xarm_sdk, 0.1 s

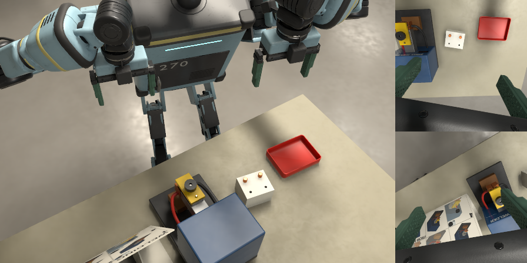R 370 -226 405, 0 0 -100, 0 100 0, 110. L 462 118 465, 0 0 -100, 0 100 0, 110. Base. Camera 1032 -259 1091, -59 19 -79, 28 96 2
right.set_servo_cartesian([369.6, -226.2, 405.3, -180.0, -0.1, 179.9])
right.set_gripper_position(850)
left.set_servo_cartesian([461.6, 117.7, 465.4, -180.0, -0.2, -179.9])
left.set_gripper_position(850)
base.move(0.0, 0.0, 0.0)

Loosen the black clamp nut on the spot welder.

right.set_servo_cartesian([367.9, -226.8, 406.1, -180.0, 0.0, 179.9])
left.set_servo_cartesian([459.6, 117.0, 466.5, -180.0, -0.1, -179.9])
base.move(45.7, -5.3, -2.5)
